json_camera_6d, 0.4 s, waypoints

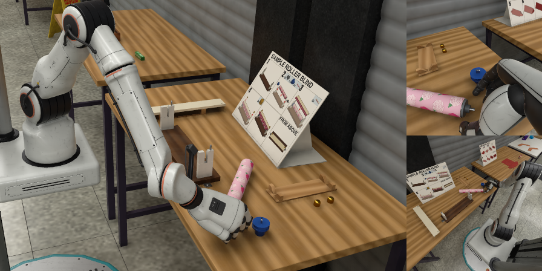R 66 233 1381, 7 43 90, 94 28 -21, 43, tips 21 21 176, 21 109 178, 8 62 104, -14 57 92, -31 56 81. Base. Camera 879, 5 -88 -47
{"arm": {"position": [0.066, 0.233, 1.381], "rotation": [0.342, -0.859, 0.381, 0.937, 0.281, -0.208], "gripper": 0.043, "thumb": [0.021, 0.021, 0.176], "index": [0.021, 0.109, 0.178], "middle": [0.008, 0.062, 0.104], "ring": [-0.014, 0.057, 0.092], "little": [-0.031, 0.056, 0.081]}, "base": [0.000, 0.000, 0.000]}

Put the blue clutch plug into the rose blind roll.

{"arm": {"position": [0.066, 0.226, 1.375], "rotation": [0.342, -0.859, 0.381, 0.937, 0.281, -0.208], "gripper": 0.040, "thumb": [0.021, 0.024, 0.177], "index": [0.021, 0.109, 0.178], "middle": [0.008, 0.062, 0.105], "ring": [-0.014, 0.057, 0.093], "little": [-0.030, 0.056, 0.084]}, "base": [0.000, 0.000, 0.000]}
